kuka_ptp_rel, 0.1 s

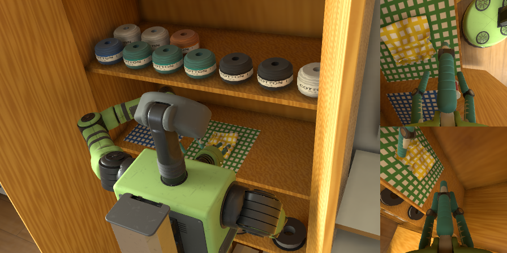R joints 34 -1 -74 126 -37 -111 -35, 431 51 120, 93 0 -35, 35 0 93, 24. L joints 76 58 -73 108 95 -81 -25, 468 195 66, 5 -32 -95, -96 -28 4, 75. Torso joints 681. Camera -535 -449 1073, 67 43 -61, 45 -88 -13

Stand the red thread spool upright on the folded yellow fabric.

R: PTP_REL {A1 -0.06, A2 -0.08, A3 0.02, A4 0.04, A5 -0.09, A6 -0.05, A7 -0.14}
L: PTP_REL {A1 0.61, A2 0.06, A3 -0.87, A4 1.61, A5 -1.95, A6 -2.05, A7 1.59}
